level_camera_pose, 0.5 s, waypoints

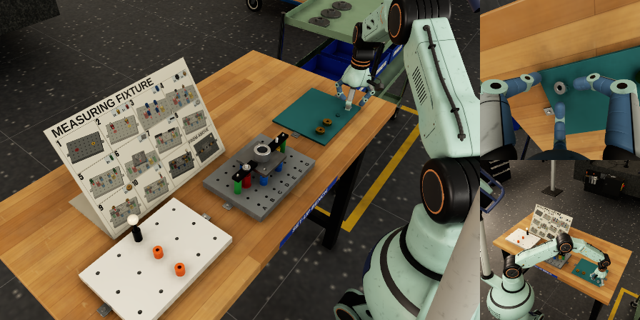R 391 755 1091, 0 100 0, -99 0 -12, 51, tips 0 -41 143, 27 15 134, -26 15 133. Base. Camera 1619, 1 69 73, 100 -1 0
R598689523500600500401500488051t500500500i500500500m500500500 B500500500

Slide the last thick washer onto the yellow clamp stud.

R598692523500600500401500488030t500511493i488493494m511494495
